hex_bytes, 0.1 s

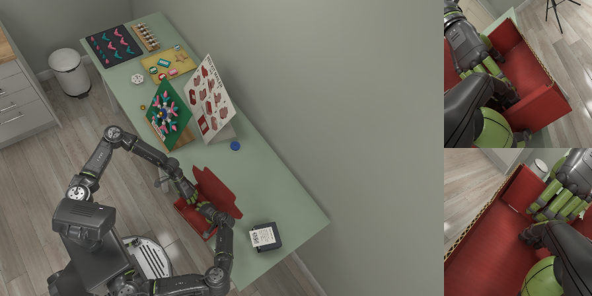R 69 1578 441, -1 100 2, -69 -2 72, 96, tips 15 -8 123, 22 106 124, 4 106 125, -13 107 122, -28 105 102. L -33 1562 529, 6 100 -6, -69 8 72, 29, tips 15 -28 124, 21 -72 125, 4 -74 124, -12 -72 121, -27 -76 109. Base. Camera 2444, 9 88 47, 100 -10 0

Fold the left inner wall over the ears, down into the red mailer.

7FE8048008008008000058008008008008008008008008008008008008008008007F980C8037A67FB7E5F4D800800800800800800800800800800800800800800800800800800
